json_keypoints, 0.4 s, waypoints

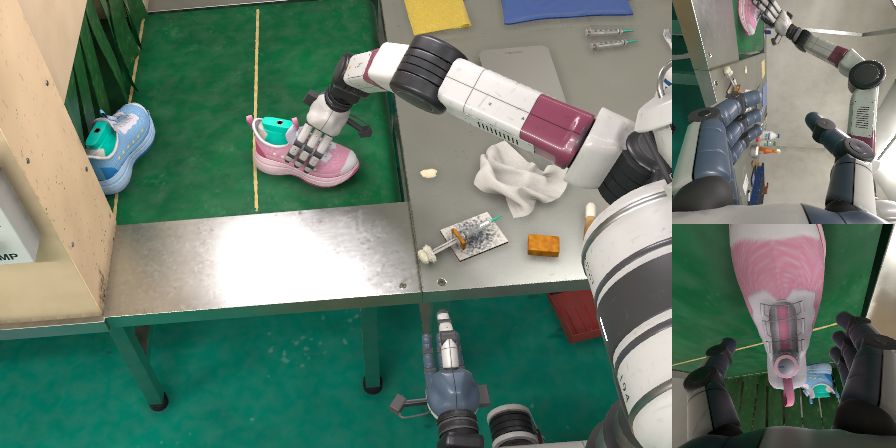R 552 -705 81, 46 -16 -87, 34 94 0, 114, tips 0 -67 145, 23 65 147, 0 65 147, -23 64 147. L 347 -146 197, 0 -100 0, 0 0 100, 50, tips 0 35 145, 23 -33 147, 0 -33 147, -23 -33 147. Camera 483 502 1322, 2 -62 -79, -100 5 -6
{"right": {"points": [496.7, -685.6, 185.5, 528.8, -768.2, 80.5, 574.3, -642.4, 80.6], "thumb": [0.0, -66.8, 145.0], "index": [23.0, 65.3, 146.6], "middle": [0.0, 64.6, 146.8], "ring": [-23.0, 64.3, 146.8]}, "left": {"points": [346.9, -26.0, 196.8, 347.2, -146.0, 231.6, 347.4, -146.0, 161.9], "thumb": [0.0, 34.6, 144.6], "index": [23.0, -32.6, 146.6], "middle": [0.0, -32.8, 146.8], "ring": [-23.0, -32.9, 146.6]}}

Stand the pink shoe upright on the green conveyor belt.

{"right": {"points": [471.2, -676.9, 235.2, 502.8, -759.4, 129.9, 548.4, -633.3, 130.1], "thumb": [0.0, -66.7, 145.1], "index": [23.0, 64.9, 146.7], "middle": [0.0, 64.6, 146.5], "ring": [-23.0, 64.6, 146.7]}, "left": {"points": [346.9, -26.0, 197.2, 347.0, -146.1, 232.0, 347.2, -145.9, 161.7], "thumb": [0.0, 34.9, 144.6], "index": [23.0, -32.6, 146.3], "middle": [0.0, -32.3, 147.0], "ring": [-23.0, -33.3, 146.6]}}
